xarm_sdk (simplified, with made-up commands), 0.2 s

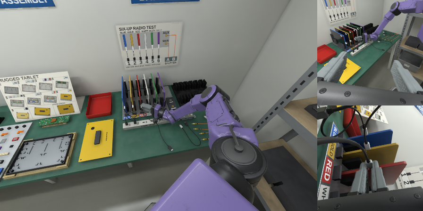R 616 -375 894, 92 39 2, -1 -1 100, 12. L 383 217 1187, 13 -95 -29, -98 -8 -18, 94. Base. Head -42 47. Camera 109 -54 1534, 51 -46 -73, -67 -74 0
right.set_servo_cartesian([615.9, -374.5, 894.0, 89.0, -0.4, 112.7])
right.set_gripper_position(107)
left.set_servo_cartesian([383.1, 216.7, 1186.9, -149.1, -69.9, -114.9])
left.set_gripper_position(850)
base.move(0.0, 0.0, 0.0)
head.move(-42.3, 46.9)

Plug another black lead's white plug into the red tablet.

right.set_servo_cartesian([622.1, -378.1, 893.9, 89.0, -0.4, 112.7])
right.set_gripper_position(3)
left.set_servo_cartesian([383.1, 216.8, 1186.9, -149.1, -69.9, -114.9])
base.move(0.2, 0.0, 0.0)
